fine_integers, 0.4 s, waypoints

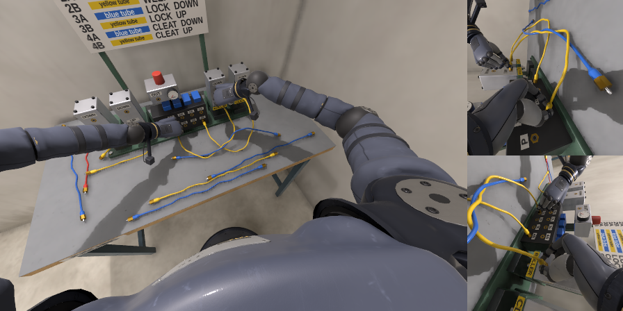R 659 -141 140, 66 -5 -75, 7 100 0, 0, tips 13 37 124, 18 58 125, 6 45 63, -10 43 56, -22 42 51. L 637 85 56, 66 -3 -75, 4 100 0, 1, tips 17 -35 124, 16 -58 125, 7 -45 62, -10 -43 56, -22 -42 51. Base. Camera 111 -21 602, 50 -16 -85, -30 -95 0
65918,-14073,13977,897,24226,-293,0,1255,3682,12359,1807,5799,12503,605,4507,6306,-1029,4312,5604,-2190,4210,5083,63657,8508,5583,466,24146,-179,100,1712,-3540,12425,1582,-5761,12536,666,-4521,6239,-1038,-4267,5590,-2187,-4159,5104,0,0,0

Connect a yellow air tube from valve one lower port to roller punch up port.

66954,-14187,13862,948,24188,-323,0,1808,5780,11555,1945,3939,11709,601,4512,6303,-1064,4263,5588,-2148,4211,5070,64909,8686,5375,425,24113,-134,0,1412,-4840,12025,1882,-4262,11937,659,-4449,6266,-1061,-4300,5570,-2147,-4158,5107,24,-1,2
